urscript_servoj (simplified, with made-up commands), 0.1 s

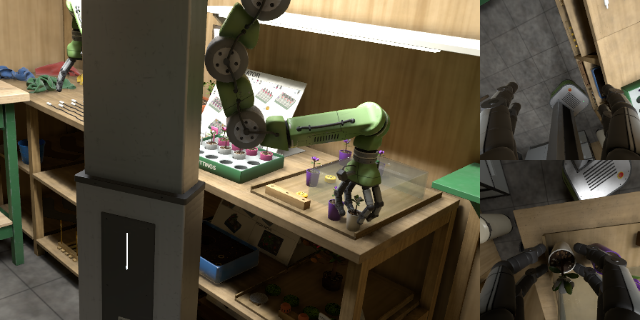R joints 69 -27 35 95 134 129 7, 182 -467 895, 0 0 -100, 53 85 0, 42, tips 18 -29 146, 18 29 146, -18 29 146, -18 -29 146. L joints 46 -32 91 56 113 156 -163, 332 460 1076, 0 0 -100, 64 -77 0, 126, tips 18 74 147, 18 -74 147, -18 -74 147, -18 74 147. Torso joints 839. Base. Camera -1144 -560 1473, 90 29 -33, 33 -94 8
right: servoj([1.2100, -0.4696, 0.6032, 1.6613, 2.3335, 2.2505, 0.1135])
right: rq_move(170)
right: set_thumb([0.018, -0.029, 0.146])
right: set_index([0.018, 0.029, 0.146])
right: set_middle([-0.018, 0.029, 0.146])
right: set_ring([-0.018, -0.029, 0.146])
left: servoj([0.8078, -0.5613, 1.5960, 0.9855, 1.9717, 2.7246, -2.8522])
left: rq_move(0)
left: set_thumb([0.018, 0.074, 0.147])
left: set_index([0.018, -0.074, 0.147])
left: set_middle([-0.018, -0.074, 0.147])
left: set_ring([-0.018, 0.074, 0.147])
set_torso([0.839])
set_base([0.000, 0.000, 0.0000])

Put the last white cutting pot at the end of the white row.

right: servoj([1.2108, -0.4686, 0.6023, 1.6605, 2.3342, 2.2493, 0.1139])
right: rq_move(205)
right: set_thumb([0.018, -0.019, 0.146])
right: set_index([0.018, 0.018, 0.146])
right: set_middle([-0.018, 0.019, 0.146])
right: set_ring([-0.018, -0.018, 0.146])
set_base([0.000, 0.000, -0.0003])
